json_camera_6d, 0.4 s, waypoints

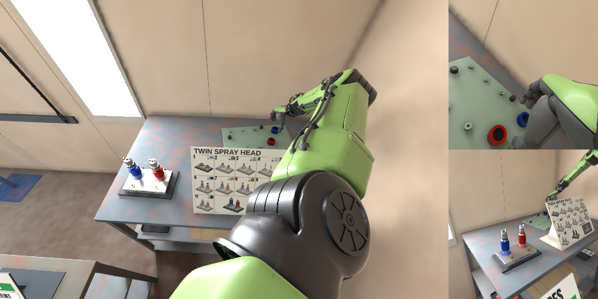R 267 -128 892, 1 64 77, -25 -75 62, 63, tips 15 8 125, 24 85 125, 6 86 126, -10 40 66. Base. Head -52 50. Camera 1592, 0 -64 -77
{"arm": {"position": [0.267, -0.128, 0.892], "rotation": [-0.969, 0.195, -0.155, -0.249, -0.745, 0.619], "gripper": 0.063, "thumb": [0.015, 0.008, 0.125], "index": [0.024, 0.085, 0.125], "middle": [0.006, 0.086, 0.126], "ring": [-0.010, 0.040, 0.066]}, "base": [0.000, 0.000, 0.000], "head": [-0.909, 0.873]}

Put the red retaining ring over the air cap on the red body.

{"arm": {"position": [0.267, -0.073, 0.961], "rotation": [-0.967, 0.194, -0.164, -0.254, -0.741, 0.622], "gripper": 0.063, "thumb": [0.015, 0.007, 0.125], "index": [0.024, 0.086, 0.125], "middle": [0.006, 0.086, 0.126], "ring": [-0.010, 0.041, 0.066]}, "base": [0.000, 0.000, 0.000], "head": [-0.909, 0.873]}
